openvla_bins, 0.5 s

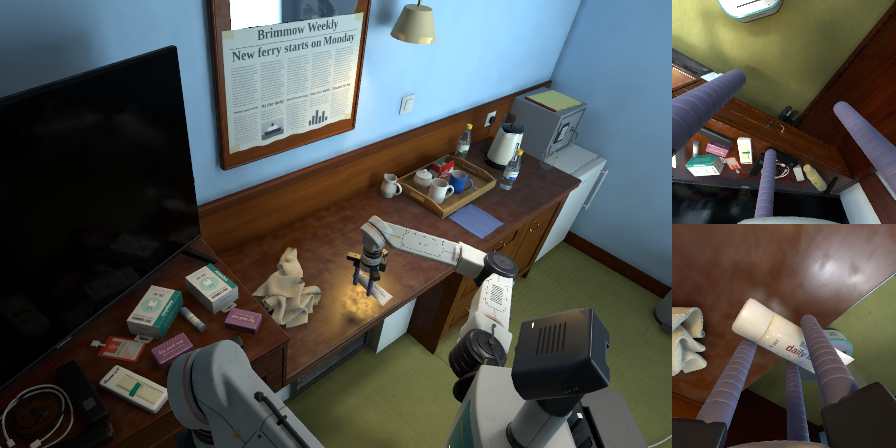R 103 213 1530, -9 78 63, 73 -37 57, 59. L -166 376 668, -9 78 62, -7 62 -78, 116. Camera 1205, 9 -78 -62

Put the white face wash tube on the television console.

103 114 64 134 73 85 76 128 128 128 128 128 128 255
